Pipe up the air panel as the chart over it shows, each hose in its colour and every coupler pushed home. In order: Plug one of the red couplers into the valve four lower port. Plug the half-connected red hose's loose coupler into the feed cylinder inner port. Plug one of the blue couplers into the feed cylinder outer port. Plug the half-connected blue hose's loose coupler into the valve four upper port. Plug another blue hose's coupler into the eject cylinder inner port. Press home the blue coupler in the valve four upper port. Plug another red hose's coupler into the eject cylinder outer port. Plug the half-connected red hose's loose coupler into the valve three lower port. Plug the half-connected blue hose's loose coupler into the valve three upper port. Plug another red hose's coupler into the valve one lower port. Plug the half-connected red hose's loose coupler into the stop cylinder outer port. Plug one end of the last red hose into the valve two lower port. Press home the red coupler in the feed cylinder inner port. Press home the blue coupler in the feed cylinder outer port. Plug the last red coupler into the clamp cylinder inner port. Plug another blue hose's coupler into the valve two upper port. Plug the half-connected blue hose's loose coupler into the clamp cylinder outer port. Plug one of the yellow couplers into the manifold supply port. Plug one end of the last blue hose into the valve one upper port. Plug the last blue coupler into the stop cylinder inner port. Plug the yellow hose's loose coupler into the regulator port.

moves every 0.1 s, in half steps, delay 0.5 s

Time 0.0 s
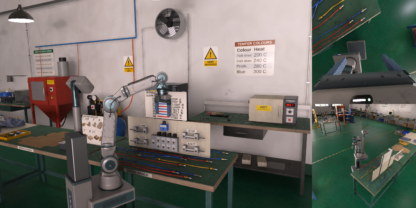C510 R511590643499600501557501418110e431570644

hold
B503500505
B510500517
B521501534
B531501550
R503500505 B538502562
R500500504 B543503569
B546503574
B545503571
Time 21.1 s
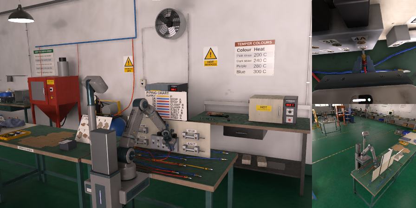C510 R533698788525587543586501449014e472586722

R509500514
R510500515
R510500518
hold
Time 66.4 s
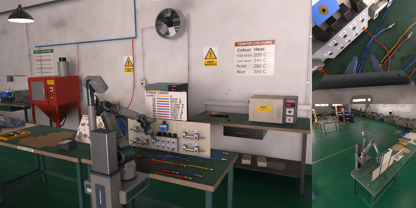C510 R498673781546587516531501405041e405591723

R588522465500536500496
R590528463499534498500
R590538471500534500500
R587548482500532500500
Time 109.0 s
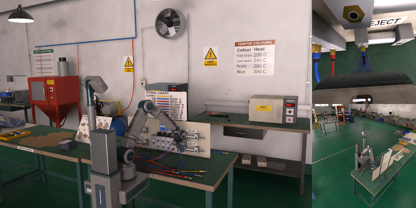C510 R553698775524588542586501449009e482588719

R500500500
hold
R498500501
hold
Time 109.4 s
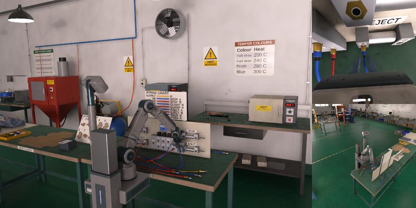C510 R553697774525587543586501449022e483587716

hold
hold
R500484497500500500505
R496466495
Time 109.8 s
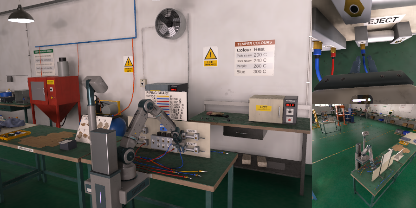C510 R553697773525586544586501449022e482587715

R492444494
R486430493500500500497
R479422497
R471424503
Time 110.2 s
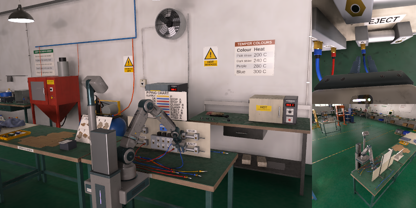C510 R552697773525586544586501449022e482587715

R459436514
R451450523
R443474532
R439498539
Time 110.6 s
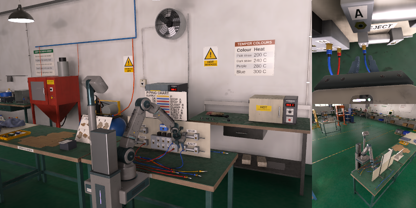C510 R551687772525586544586501449024e476582713

R444524542
R457538539
R475538526
R491528511
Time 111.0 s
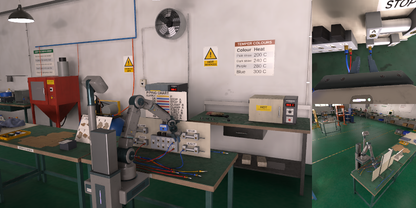C510 R543673775525586544586501449024e465577708

R497514500
hold
R498500501
hold
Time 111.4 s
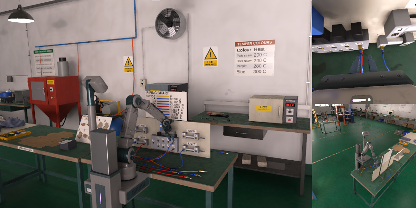C510 R531676783525586544586500449024e461577710

R500502500500500500503
R503510500
R501518502498498501489
R503522503
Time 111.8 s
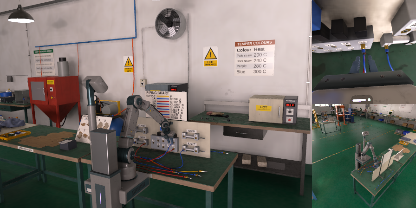C510 R530680784525586544586501449024e462578712

R503518503
hold
R500502500
hold
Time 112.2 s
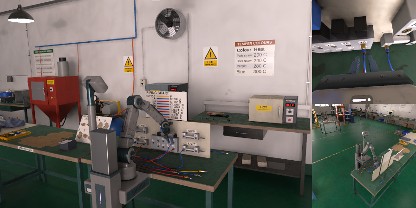C510 R530681784525586544586501449027e462578713

hold
hold
hold
R498502501500500500493
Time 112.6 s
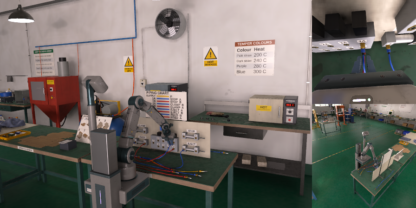C510 R531685785524587543587501450016e464580714

R500504503
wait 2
R503500503e496502508
R505500509
R508500512
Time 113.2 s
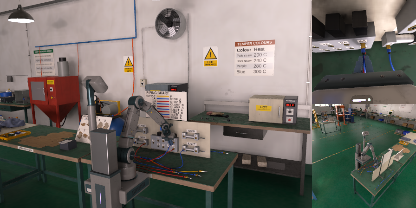C510 R530685785524587543587501450008e464579714

R511500517502500499500
R512502521
R510502518
R509500516
